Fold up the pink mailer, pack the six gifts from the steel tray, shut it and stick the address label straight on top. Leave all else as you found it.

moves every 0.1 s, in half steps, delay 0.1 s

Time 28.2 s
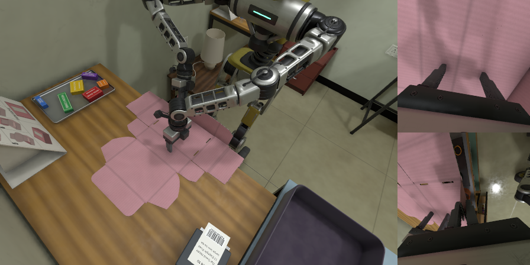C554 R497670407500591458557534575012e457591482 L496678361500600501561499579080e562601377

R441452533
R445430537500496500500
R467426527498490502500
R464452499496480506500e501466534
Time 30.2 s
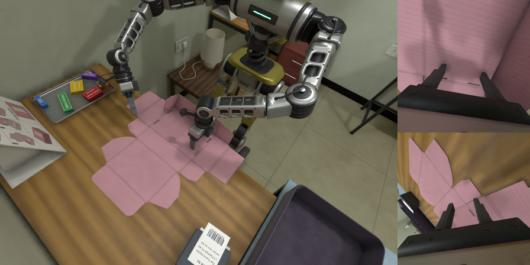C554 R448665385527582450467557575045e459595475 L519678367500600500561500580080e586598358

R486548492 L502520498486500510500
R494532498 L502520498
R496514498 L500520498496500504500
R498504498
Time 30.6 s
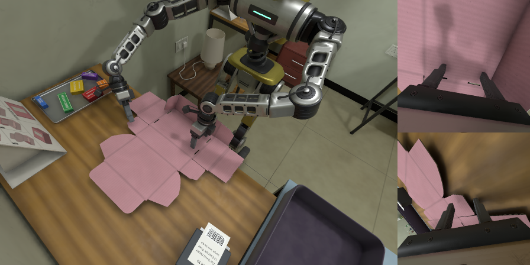C554 R444674383529582450459558570045e463602467 L519678367494599492560510579080e588597356

hold
hold
R504502492 L500522498498500500500
R512502482
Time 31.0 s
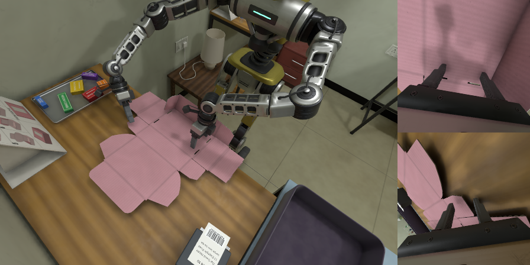C554 R444674383529582450459558570045e463602467 L519678367493599492560511579080e588597356

R514500482 L500522498502500498500
R506496492 L502522498508500494500
R506490494 L502524498510500492500
R512486490 L502522500512500492500
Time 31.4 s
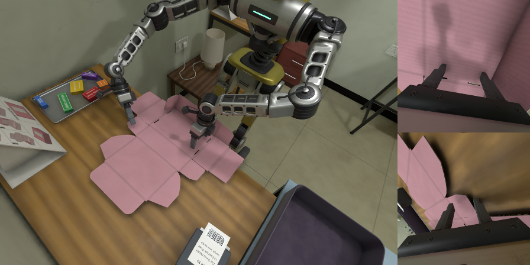C554 R446674381529582450458557571045e464602466 L519678367496600495560507579080e587597357

R524476483500494500500 L502522500508500494500
R533464475502486502500
R541462467504482508500
R543470463508482514500
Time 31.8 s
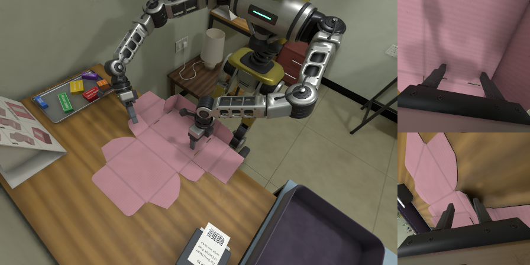C554 R450668378530582452455557569045e463599466 L519678367500600501560499580080e586598358

R543482465512482520500e509464460
R541494465515482524500e517464454
R541506465515482526500
R539518467515484528500
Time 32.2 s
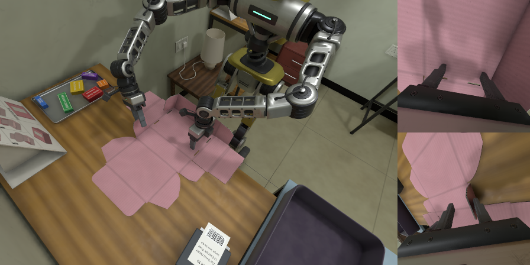C554 R459664371524590463438544566045e465592457 L519678367500600501560499580080e586598358

R535528471515488528500
R531534473517492528500
R523538475519498524500
R518542482518502522500
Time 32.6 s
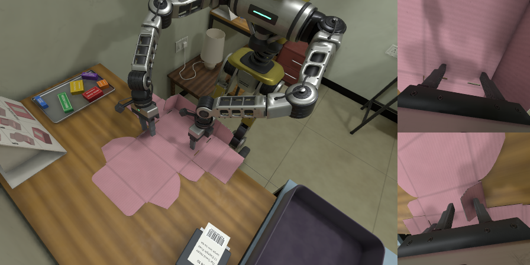C554 R467668365508596475425522563045e472590445 L519678367500600501560499580080e586598358

R512540488516504520500
R508534492514504516500
R504522496510502510500
hold
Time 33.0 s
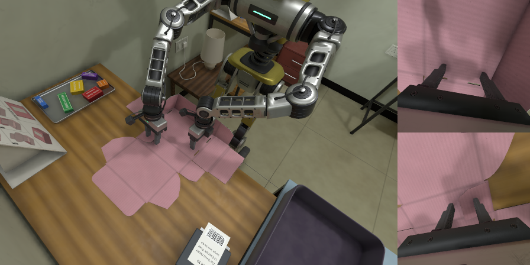C554 R470676362493599487425503566045e483593435 L519678367500600501560499580080e586598358

R498504498
hold
hold
R488464508492500490535 L502500500500500500470
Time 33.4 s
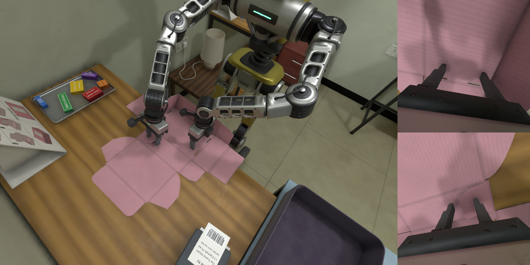C554 R471677362491599489425501566045e485594434 L519678367500600501560499580080e586598358

R476422519488500482500 L502478500
R467398527494508486500 L502458500
R473408529504516492500 L502448502498500502500
R489440524506526496500 L510454502498502506500
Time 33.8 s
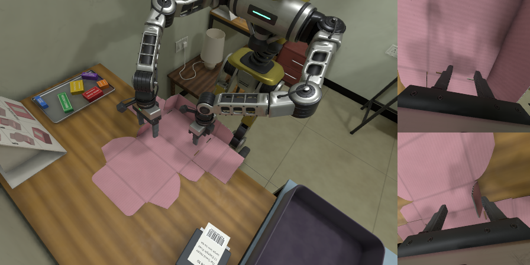C554 R466661366499599484428510569080e474585442 L519673367500600501560500580050e587596356

R504474520506532498500 L518462506498502512500
R512494520504536498500 L522470508496502516500
R516500518504538498500e496482506 L526476507494502516500e528492487
R516502518504538498500e498482504 L526478509496502516500e548482483
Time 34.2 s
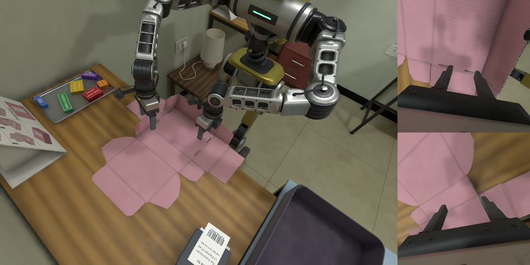C554 R467655371498599488447509584080e471579445 L523665368491600498561507579050e594591353

R518502518502536498500 L528478509496502516500
R516500518502536496500 L528478507496500516500
R516500520502538496500 L526480509496500516500
R516502520504538498500 L526480509496502516500
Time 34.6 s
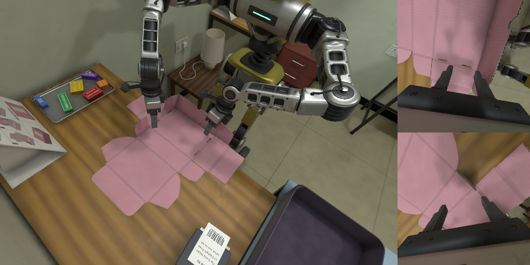C554 R470655375497600491472508596080e470575447 L529660370479598495560517578050e605588349

R516502518504536498500 L528478509496502516500
R516502518502536498500 L528478509496502516500
R516502520502538496500 L528480509496502516500
R518500520502538496500 L532486515496502514500
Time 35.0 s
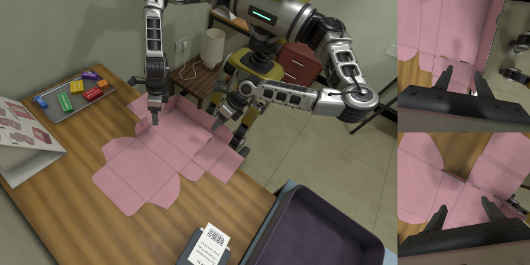C554 R474656379496600494499506600080e469573448 L535655372467594492559527576050e616587348

R518500518504536498500 L536494521496502512500
R518500518504536498500 L539504525
R518502520502536496500e500484502 L539512527500500502500
R516502520502538496500e498486506 L537518527
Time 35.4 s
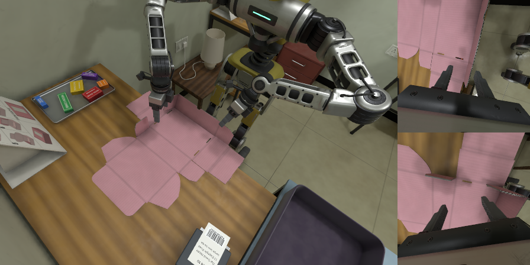C554 R478656383497600497527504596080e469571449 L543654377460591491557533575050e626588349

R516504520504538498500 L537520529
R518514522504536498500 L537520529500500500500
R517528526502534498500 L537520529
R513556530502526498500 L535522527
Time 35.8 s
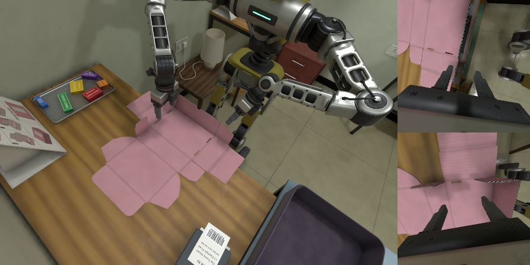C554 R482658387499600500552501586080e469569450 L550658383460591491557533575050e631591350

R507578530502516498500 L529526523e512514506
R505574524e492552506 L514538508e504514504
R502556516 L502544496
R500542512 L496542492
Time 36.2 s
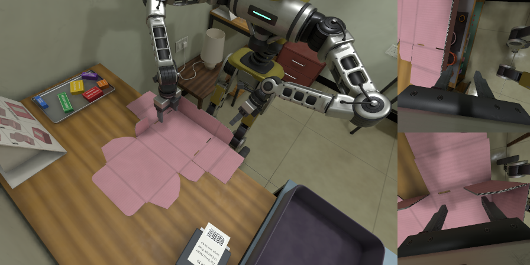C554 R483672393500600501560500580080e467577451 L555665386460591491557533575050e634594351

R500532508 L492536490
R500524506 L494528490
R500518502 L496524494
R500516500 L496520494
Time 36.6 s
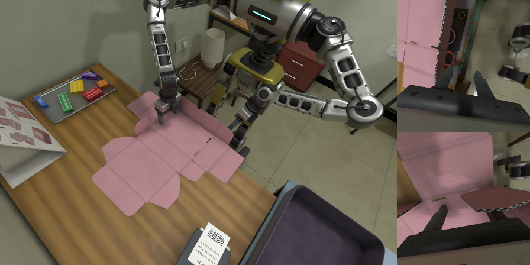C554 R483679394500600501560500580080e467582451 L554672384460591491557533575050e633598352

R500518500 L496518494
R500520500 L498512496
hold
hold
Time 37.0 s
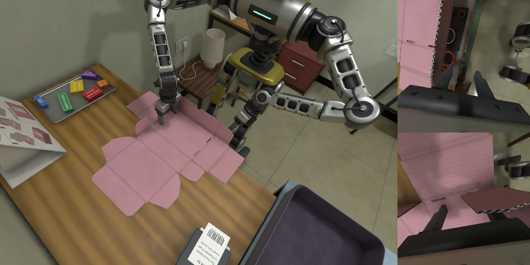C554 R483679394500600501560500580080e467582451 L553675384460591491557533575050e632599352

hold
L498500498
hold
L496500496
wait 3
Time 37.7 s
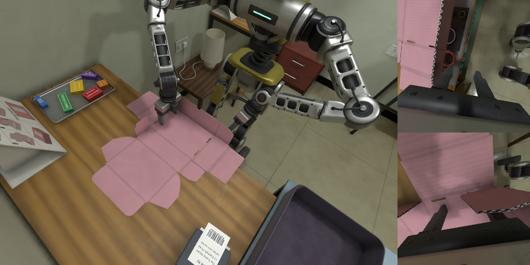C554 R483679394500600501560500580080e467582451 L553675383460591490557533575050e632599352

L489492476
L479484454
L465480449e484472490
L453482459e468476489
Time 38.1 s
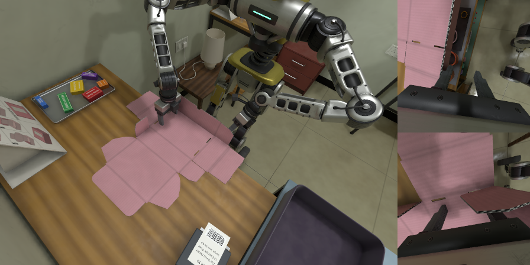C554 R483679394500600501560500580080e467582451 L551673379460591491557533575050e632597352

L443482477
L438484495
L442490511
L448496521
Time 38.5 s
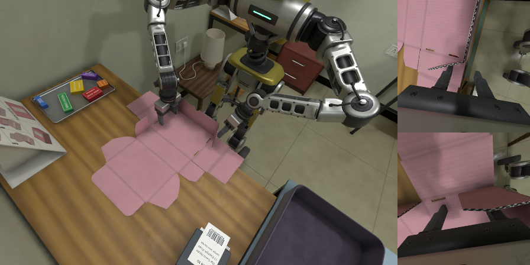C554 R483679394500600501561500579080e467582451 L540670374460591491557533575050e623594350

L461502529
L473504529
L484502518
hold
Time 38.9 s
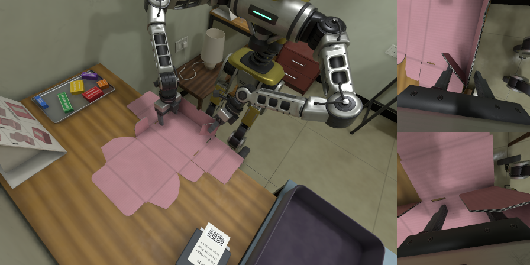C554 R483679394500600501561500579080e467582451 L532669379460591490557533575050e613597350

hold
hold
hold
hold
